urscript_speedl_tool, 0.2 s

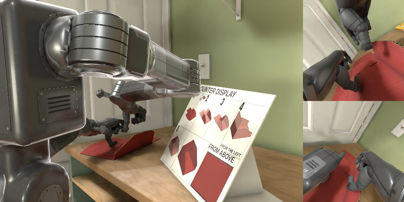R -91 257 1178, -6 95 29, 41 -24 88, 28, tips 17 17 106, 16 76 107, 6 43 74, -10 40 66, -22 39 60. L -142 306 1222, 39 77 50, -45 64 -63, 32, tips 19 -13 108, 16 -76 107, 6 -44 75, -10 -40 66, -22 -39 60. Base. Camera 1202, 0 13 99, 100 3 0

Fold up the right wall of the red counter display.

speedl(in_tool([-0.005, 0.017, 0.012, -0.36, -0.09, -0.50]), a=5) # right
rq_move(180) # right
set_thumb([-0.006, 0.000, 0.000]) # right
set_index([0.000, 0.000, 0.000]) # right
set_middle([0.000, 0.000, 0.000]) # right
set_ring([0.000, 0.000, 0.000]) # right
set_little([0.000, 0.000, 0.000]) # right
speedl(in_tool([-0.144, 0.019, -0.030, -0.59, 0.15, 0.08]), a=5) # left
rq_move(176) # left
set_thumb([-0.007, -0.023, 0.003]) # left
set_index([0.000, 0.000, 0.000]) # left
set_middle([0.000, 0.000, 0.000]) # left
set_ring([0.000, 0.000, 0.000]) # left
set_little([0.000, 0.000, 0.000]) # left
set_base([0.000, 0.000, 0.00])
